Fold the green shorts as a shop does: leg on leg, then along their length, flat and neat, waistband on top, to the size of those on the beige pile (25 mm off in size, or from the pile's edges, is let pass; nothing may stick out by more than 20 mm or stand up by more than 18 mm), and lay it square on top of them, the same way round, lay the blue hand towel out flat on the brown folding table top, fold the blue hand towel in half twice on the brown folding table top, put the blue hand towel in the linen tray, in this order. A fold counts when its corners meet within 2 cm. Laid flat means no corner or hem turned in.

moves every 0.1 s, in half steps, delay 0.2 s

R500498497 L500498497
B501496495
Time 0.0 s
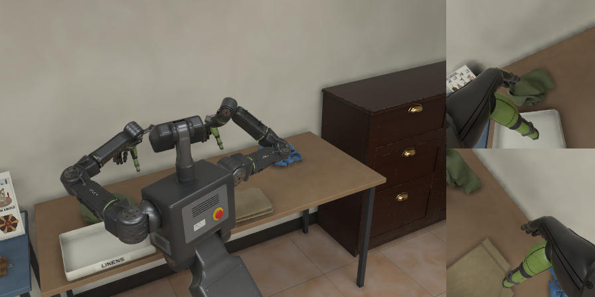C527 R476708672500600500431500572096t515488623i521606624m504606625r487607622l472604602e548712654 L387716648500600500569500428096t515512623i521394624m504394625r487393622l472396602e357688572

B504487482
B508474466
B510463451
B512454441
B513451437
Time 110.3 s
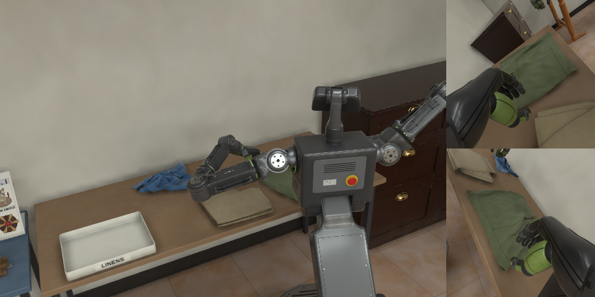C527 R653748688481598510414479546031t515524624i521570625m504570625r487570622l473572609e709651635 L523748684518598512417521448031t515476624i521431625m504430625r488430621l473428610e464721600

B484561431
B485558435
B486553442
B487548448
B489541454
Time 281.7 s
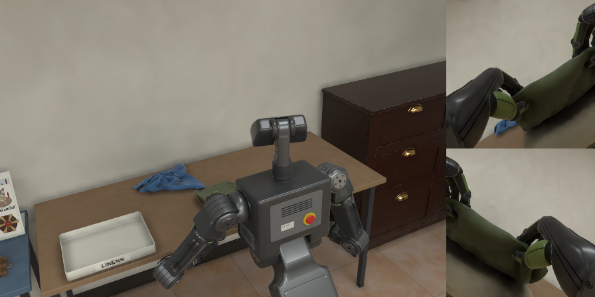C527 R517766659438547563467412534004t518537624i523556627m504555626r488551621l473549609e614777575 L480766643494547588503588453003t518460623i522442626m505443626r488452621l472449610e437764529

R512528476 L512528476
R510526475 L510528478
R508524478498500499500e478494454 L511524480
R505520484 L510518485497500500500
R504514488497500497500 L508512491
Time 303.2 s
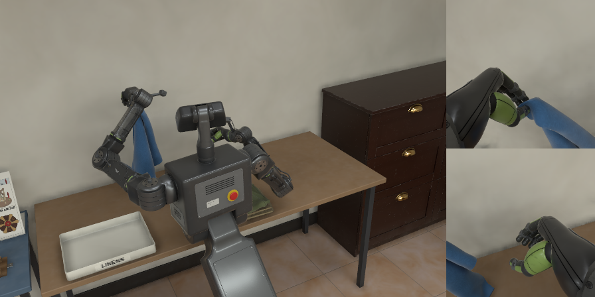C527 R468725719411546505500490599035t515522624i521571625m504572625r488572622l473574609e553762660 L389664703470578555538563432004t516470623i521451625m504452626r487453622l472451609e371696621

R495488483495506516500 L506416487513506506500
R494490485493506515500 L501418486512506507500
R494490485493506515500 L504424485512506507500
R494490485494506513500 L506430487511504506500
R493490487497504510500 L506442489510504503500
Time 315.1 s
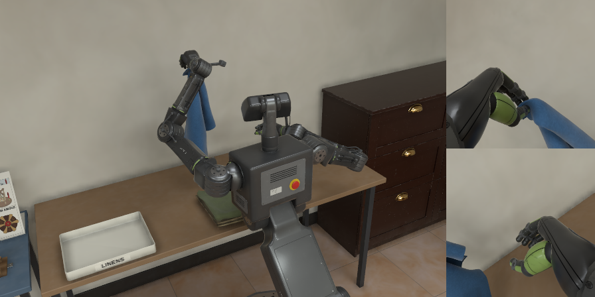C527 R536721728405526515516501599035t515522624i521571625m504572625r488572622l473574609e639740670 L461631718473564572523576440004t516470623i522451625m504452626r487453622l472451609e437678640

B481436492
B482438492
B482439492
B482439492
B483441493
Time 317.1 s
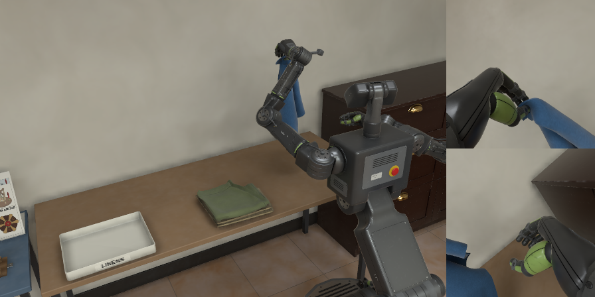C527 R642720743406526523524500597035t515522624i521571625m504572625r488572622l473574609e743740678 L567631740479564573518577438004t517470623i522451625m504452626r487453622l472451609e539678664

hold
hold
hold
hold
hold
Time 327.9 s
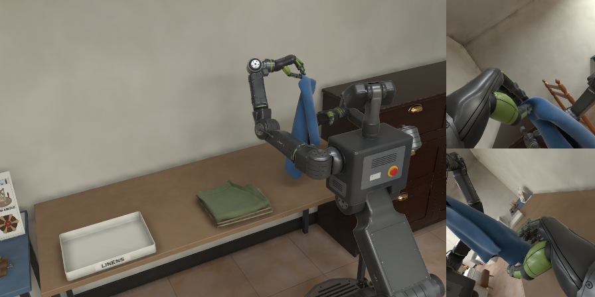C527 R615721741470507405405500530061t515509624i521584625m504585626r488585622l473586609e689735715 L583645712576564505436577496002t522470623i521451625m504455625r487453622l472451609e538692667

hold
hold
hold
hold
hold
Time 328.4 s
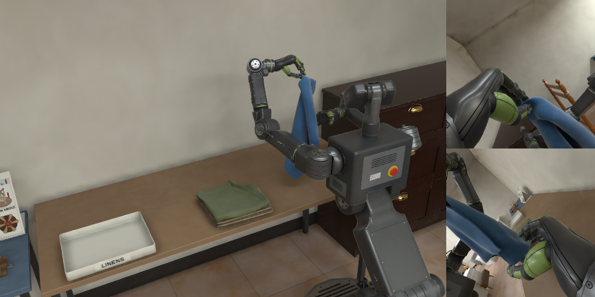C527 R615721742470507405405500530061t515509624i521584625m504585626r488585622l473586609e689735715 L583645712576564505436577496002t522470623i521451625m504455625r487453622l472451609e538692667

hold
hold
hold
hold
hold
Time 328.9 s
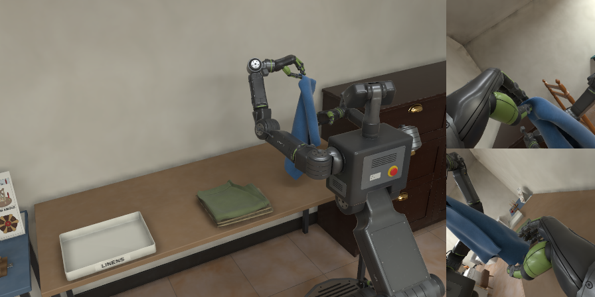C527 R615721742470507405405500530061t515509624i521584625m504585626r488585622l473586609e689735715 L583645712576564505436577496002t522470623i521451625m504455625r487453622l472451609e538692667

hold
hold
hold
hold
hold
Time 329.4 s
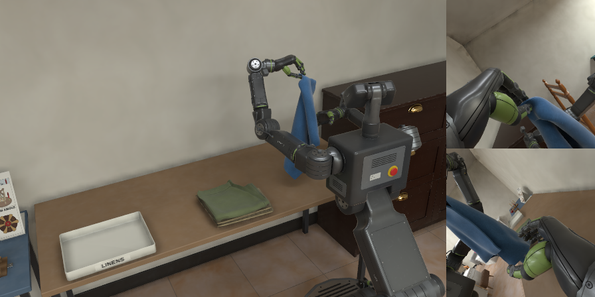C527 R615721742470507405405500530061t515509624i521584625m504585626r488585622l473586609e689735715 L583645712576564505436577496002t522470623i521451625m504455625r487453622l472451609e538692667

hold
hold
hold
hold
hold
hold
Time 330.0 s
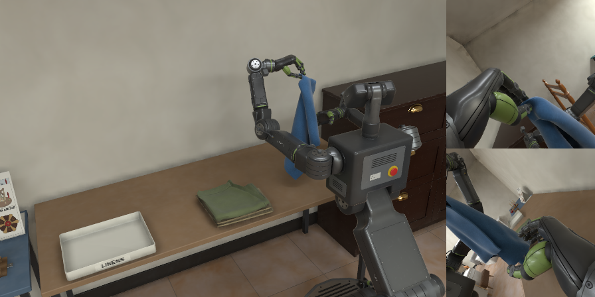C527 R615721742470507405405500530061t515509624i521584625m504585626r488585622l473586609e689735715 L583645712576564505436577496002t522470623i521451625m504455625r487453622l472451609e538692667

hold
R495494491t500504500i500497500m500496500r500497500l500496500
R488490483499498502500t500505500i500495500m500495500r500495500l500495500
R483486473497496500500t500505500i500495500m500495500r500495500l499495500
R479482465497496500500t500504500i500495500m500495500r500495500l499496500
R477480461497496500500t500504500i500496500r500496500e501506496
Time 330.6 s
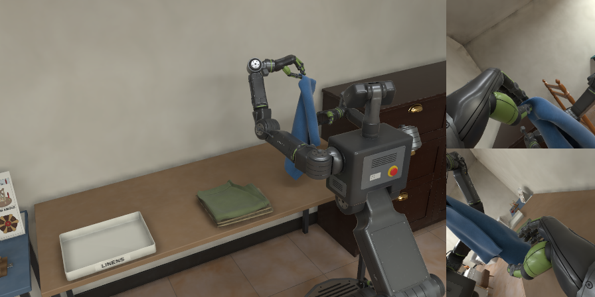C527 R614720740470506405405500530055t515512624i521582625m504582626r488582622l473583609e689736715 L583645712576564505436577496002t522470623i521451625m504455625r487453622l472451609e538692667

R477482458497496500500t500507499i500496499m500498499
R480488458497496500500t500502500i500499500m500499500
R483494455496496502500t500508499i500495499m500497499
R485496455t500498500i500501500m500500501
R490498456497498500500t500498500
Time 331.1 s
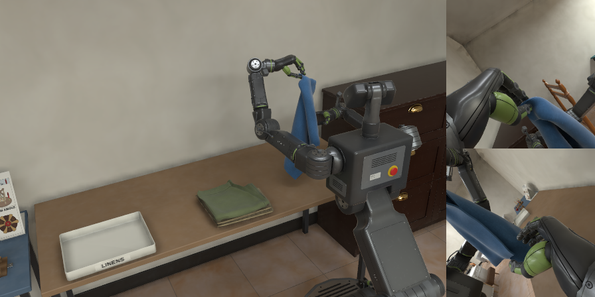C527 R609716730474504403403500526042t515519624i521575625m504577625r488577622l472579609e689739714 L583645712576564505436577496002t522470623i521451625m504455625r487453622l472451609e538692667

R493498455
R493498458497500500500
R498500468m500500499
R502500476499498502500
R503498484
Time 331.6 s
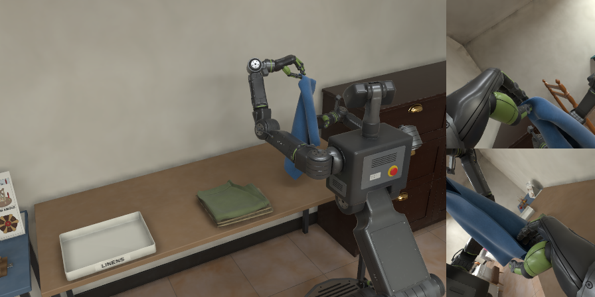C527 R605716718476501403403500524044t515518624i521576625m504577626r488577622l472579609e692745710 L583645712576564505436577496002t522470623i521451625m504455625r487453622l472451609e538692667

hold
hold
hold
hold
hold
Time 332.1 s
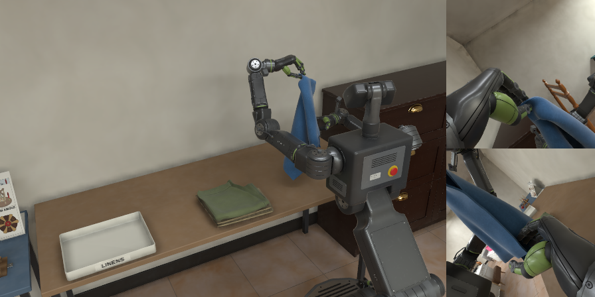C527 R606716715477500403403500523044t515518624i521576625m504576625r488577622l472579609e693746709 L583645712576564505436577496002t522470623i521451625m504455625r487453622l472451609e538692667

hold
hold
hold
hold
hold
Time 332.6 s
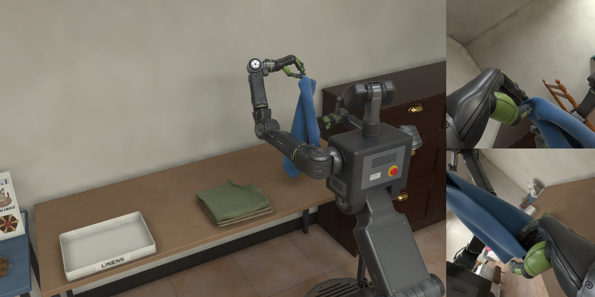C527 R606716715477500403403500523044t515518624i521576625m504576625r488577622l472579609e693746709 L583645712576564505436577496002t522470623i521451625m504455625r487453622l472451609e538692667

hold
hold
hold
hold
hold
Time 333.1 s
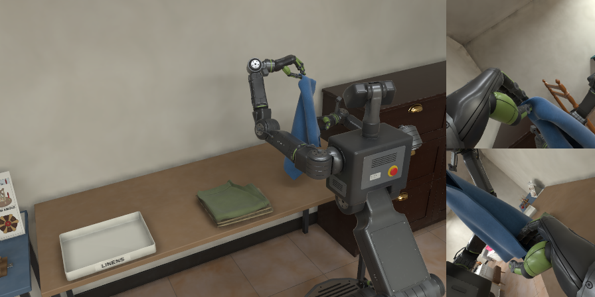C527 R606716715477500403403500523044t515518624i521576625m504576625r488577622l472579609e693746709 L583645712576564505436577496002t522470623i521451625m504455625r487453622l472451609e538692667

hold
hold
hold
hold
hold
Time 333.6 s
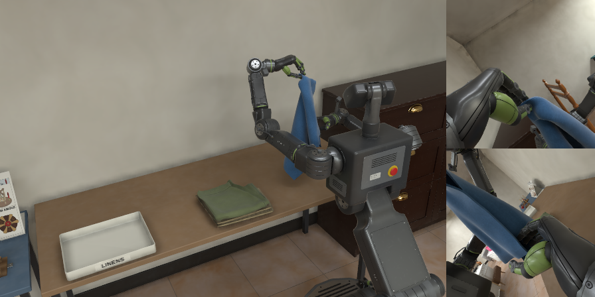C527 R606716715477500403403500523044t515518624i521576625m504576625r488577622l472579609e693746709 L583645712576564505436577496002t522470623i521451625m504455625r487453622l472451609e538692667

hold
hold
hold
hold
hold
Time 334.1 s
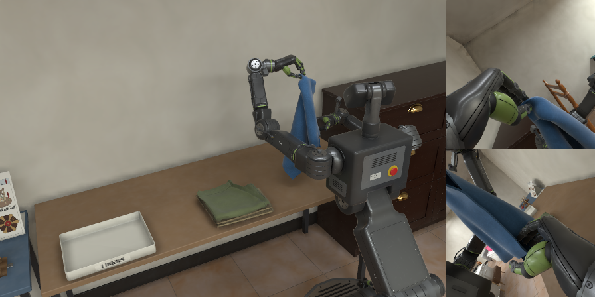C527 R606716715477500403403500523044t515518624i521576625m504576625r488577622l472579609e693746709 L583645712576564505436577496002t522470623i521451625m504455625r487453622l472451609e538692667

hold
hold
hold
hold
hold
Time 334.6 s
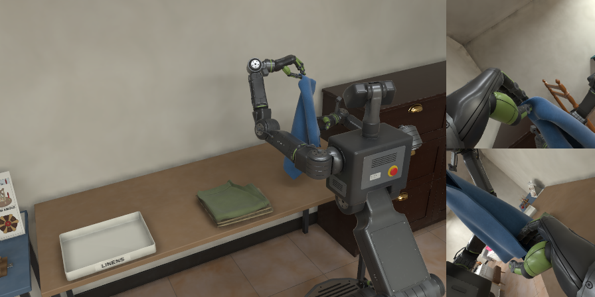C527 R606716715477500403403500523044t515518624i521576625m504576625r488577622l472579609e693746709 L583645712576564505436577496002t522470623i521451625m504455625r487453622l472451609e538692667

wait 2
R501492496t500505500i500496500m500496500r500495500l500495500
R502486494
R501488496i500496500m500496500r500495500l500495500
Rt500503500i500496500m500496500r500495500l500495500
R500496497t500503500m500496500r500495500l500495500
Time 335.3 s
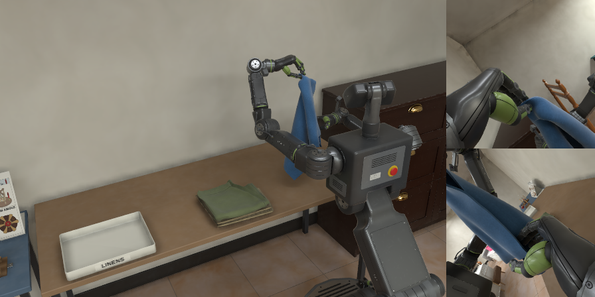C527 R606715715477500403403500523038t515521624i521573625m504574625r488573622l472575609e693746709 L583645712576564505436577496002t522470623i521451625m504455625r487453622l472451609e538692667

Rt500503500i500497500m500496500r500495500l500495500
Rt500503500i500497500m500496500r500495500l500495500
Rt500504500i500497500m500496500r500495500l500495500
Ri500497500m500496500r500495500l500495500
Rt500504500i500497500m500496500r500495500l500495500
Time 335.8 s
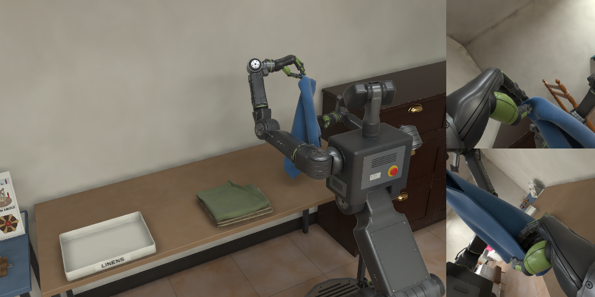C527 R606714715477500403403500523028t515525624i521568625m504568625r488566622l472568609e693746709 L583645712576564505436577496002t522470623i521451625m504455625r487453622l472451609e538692667

Rt500504500i500497500m500496500r500495500l500495500
Rt500504500i500497500m500496500r500495500l500495500
Rt500504500i500497500m500496500r500494500l500495500
Rt500504500i500497500m500496500r500494500l500495500
Rt500504500i500499500m500496500r500494500l500495500
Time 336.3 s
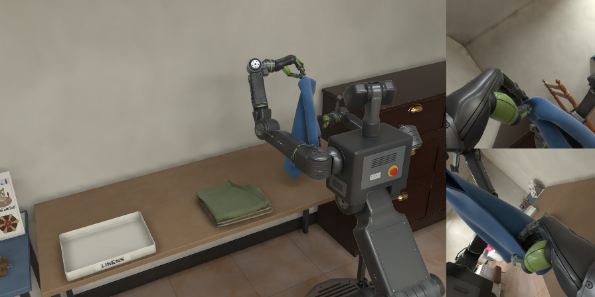C527 R606714715477500403403500523017t515531624i521564625m504561625r488558622l472560609e693746709 L583645712576564505436577496002t522470623i521451625m504455625r487453622l472451609e538692667

Rt499504500i500502500m500495500r500494500l500495500
Rt499504500m500495500r500495500l500494500
Rt500504500m500495500
Rt500505500m500495500
Rt500505500i500501500m500495500
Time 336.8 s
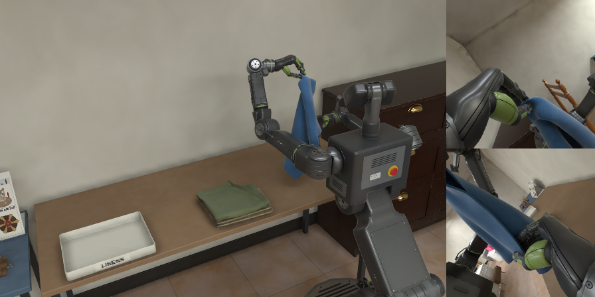C527 R606714715477500403403500523007t515537624i521563625m504555625r488549622l472552609e693746709 L583645712576564505436577496002t522470623i521451625m504455625r487453622l472451609e538692667

Rt500505500m500494500
Rt500507499
Rt500508499i500501500
Rt500507498r500504500l500502500
Rt501518493i500493498m501492495r500503500l500503500
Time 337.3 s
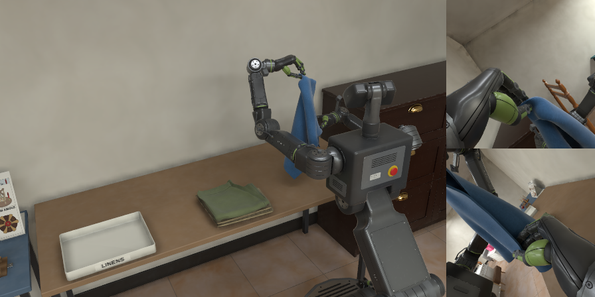C527 R606714715477500403403500523004t515539626i521565625m504551627r488547622l472549609e693746709 L583645712576564505436577496002t522470623i521451625m504455625r487453622l472451609e538692667

Rt503529486i499487496m501488493
Rt504533482i499484495m501486492
hold
Rt503529484m502487493
hold
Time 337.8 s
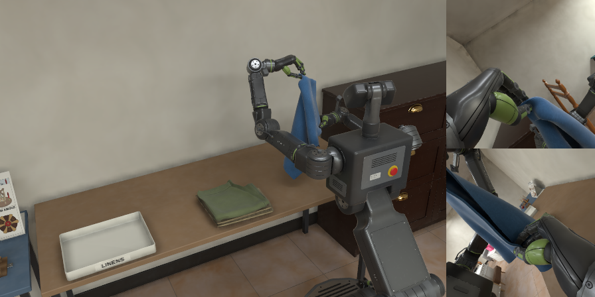C527 R606714715477500403403500523000t516545624i521562624m502551627r488550622l472552609e693746709 L583645712576564505436577496002t522470623i521451625m504455625r487453622l472451609e538692667

Ri499487495
hold
hold
hold
hold
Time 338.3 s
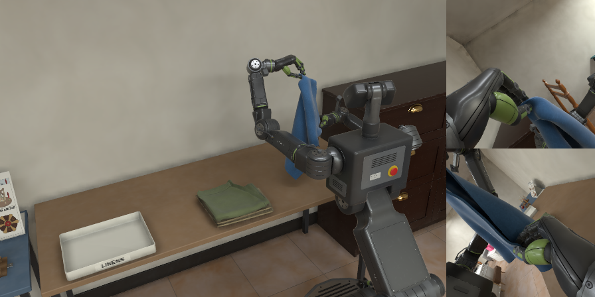C527 R606714715477500403403500523000t518546624i521561624m506551627r488550622l472552609e693746709 L583645712576564505436577496002t522470623i521451625m504455625r487453622l472451609e538692667

hold
hold
hold
hold
hold
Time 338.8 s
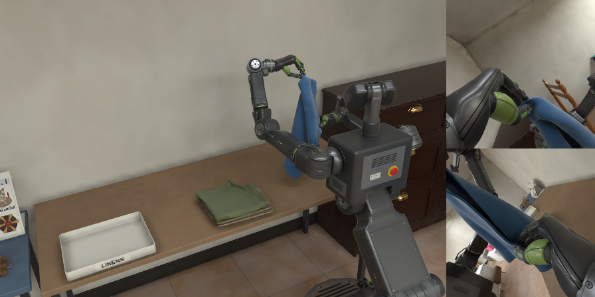C527 R606714715477500403403500523000t518546624i521561624m506551627r488550622l472552609e693746709 L583645712576564505436577496002t522470623i521451625m504455625r487453622l472451609e538692667

hold
hold
hold
hold
hold
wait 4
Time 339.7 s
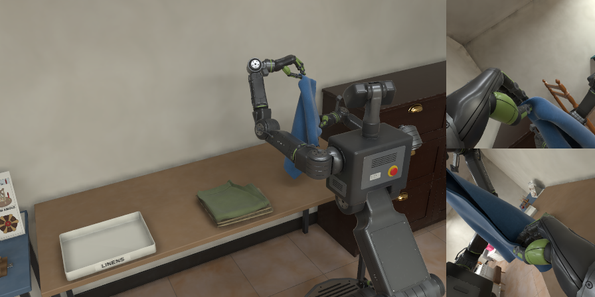C527 R606714715477500403403500523000t518546624i521561624m506551627r488550622l472552609e693746709 L583645712576564505436577496002t522470623i521451625m504455625r487453622l472451609e538692667

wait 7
R504494498504504498500 L499498494500494500500
R507488498510508498500 L496500492500490500500
R510482500515512497500 L493500489500484500500
R512478502518514497500e532474508 L492500488500480500500
R513476503522516495500 L489500486500476500500
R514474501523518493500 L489498486500474500500
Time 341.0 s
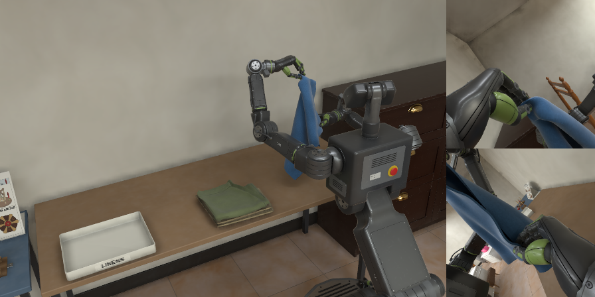C527 R607713715472507404404500528000t518546624i521561624m506551627r488550622l472552609e696744710 L582646711576564511436577491002t521470623i521451625m504454625r487453622l472451609e536695666

R514474501523518493500 L487500487500474500500
R516472503524518496500 L489500488500474500500
R517474504524518496500 L489500488498474499500
R519474502525518495500 L489500486500476500500
R520472504525518495500 L489500486500474500500
